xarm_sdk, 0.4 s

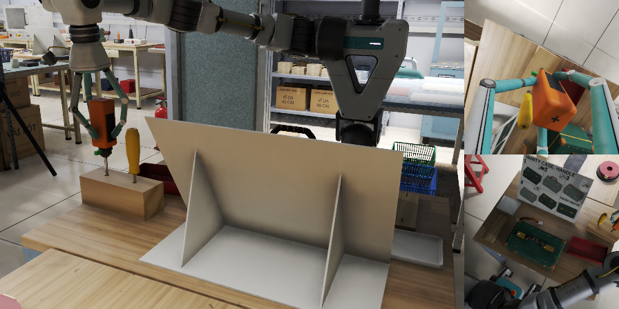R 691 -439 955, -9 0 -100, -100 3 9, 35, tips 0 -15 196, 26 13 199, -23 15 199. Camera 1371 243 1222, -84 -43 -32, -46 89 1
arm.set_servo_cartesian([691.4, -439.0, 954.6, 174.6, -0.2, -91.5])
arm.set_gripper_position(168)
arm.move_thumb(0.0, -14.9, 196.3)
arm.move_index(25.8, 13.3, 199.1)
arm.move_middle(-22.7, 15.1, 199.0)

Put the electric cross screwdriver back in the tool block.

arm.set_servo_cartesian([691.0, -438.9, 943.1, 174.5, -0.1, -91.5])
arm.set_gripper_position(96)
arm.move_thumb(0.0, 10.6, 186.5)
arm.move_index(-13.2, -7.1, 183.8)
arm.move_middle(13.5, -6.8, 183.8)
